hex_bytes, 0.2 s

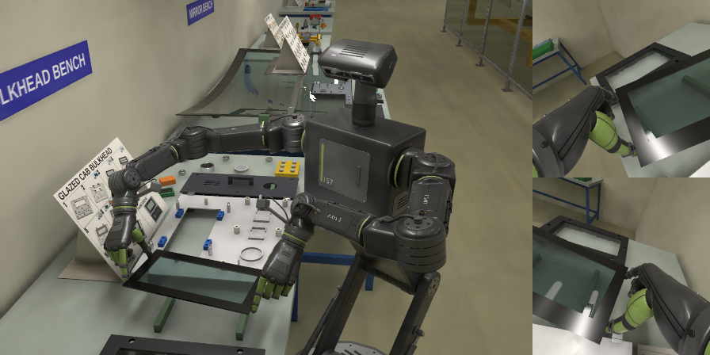R -331 737 1026, 32 94 -10, -31 0 -95, 66, tips 15 -7 123, 14 104 124, 7 43 74, -10 41 66, -21 40 59. L -18 739 920, -31 94 10, 31 0 95, 66, tips 14 8 123, 16 -102 125, 6 -43 74, -10 -40 66, -22 -39 60. Base. Camera 846, -1 43 90, 100 1 0

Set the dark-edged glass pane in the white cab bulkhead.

7E67797F17CB80087556980D80D80A8007E38048008008008008008008008008008187CE7FF7D47FB88052C8097F580C800800800800800800800800800800800800800800800
